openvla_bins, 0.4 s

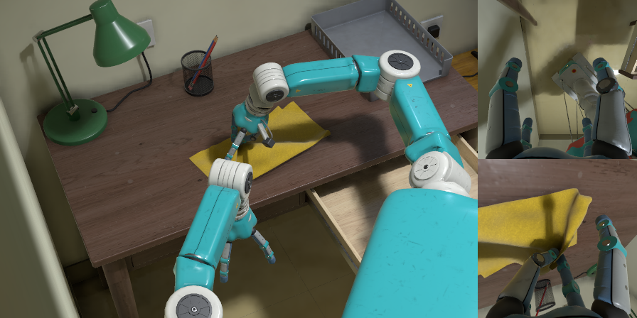R -3 -49 1910, -34 55 76, -88 -47 -5, 0, tips 0 -7 126, 76 0 122, 0 5 127, -76 0 122. L -3 185 1620, 6 69 72, 37 -68 63, 126, tips 0 73 123, 73 0 123, 0 -73 123, -73 0 123. Camera 2197, -6 -69 -72

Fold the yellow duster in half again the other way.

135 132 132 128 128 128 0 128 128 128 126 128 129 128 128 128 128 128 128 128 128 128 128 128 128 255 128 128 128 128 128 128 128 128 128 128 128 128
